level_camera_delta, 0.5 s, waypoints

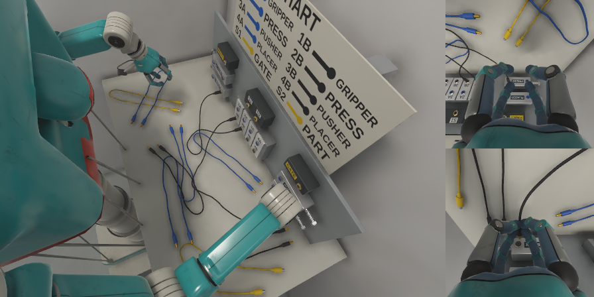R 187 677 129, 12 99 5, 38 -9 92, 6, tips 0 -7 121, 8 0 122, 0 13 124, -13 0 123. L -159 603 597, 40 90 17, -87 31 39, 31, tips 0 22 123, 22 0 123, 0 -22 123, -22 0 123. Base. Camera 764, 8 88 47, 100 -9 0

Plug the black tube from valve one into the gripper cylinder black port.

R510508498499497500494t500513491i479500485m500475483r524500484 L500500500500500500501t500501500i500500500m500500500r500500500 B500500500
